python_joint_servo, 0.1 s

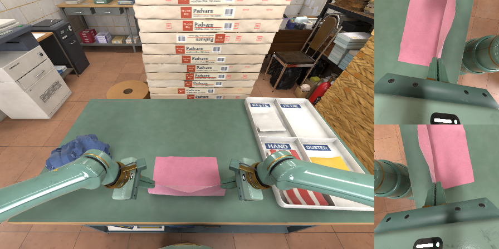R joints 43 58 -75 131 69 -62 -5, 315 -128 934, 15 50 -85, 98 0 18, 2. L joints 28 54 -58 131 73 -73 -9, 316 125 935, 15 -49 -86, -98 1 -17, 2. Torso joints 419. Base. Head 0 48. Camera 120 0 1455, 67 0 -74, 0 -100 0
right.servo_j([0.747, 1.018, -1.317, 2.281, 1.207, -1.084, -0.092])
right.gripper.move(0.002)
left.servo_j([0.487, 0.940, -1.004, 2.279, 1.277, -1.271, -0.160])
left.gripper.move(0.002)
torso.move(0.419)
base.move(0.000, 0.000, 0.000)
head.move(0.001, 0.836)

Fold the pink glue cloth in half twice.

right.servo_j([0.863, 0.961, -1.321, 2.148, 1.495, -1.150, -0.173])
right.gripper.move(0.005)
left.servo_j([0.617, 0.891, -1.016, 2.152, 1.520, -1.357, -0.184])
left.gripper.move(0.000)
head.move(0.000, 0.836)
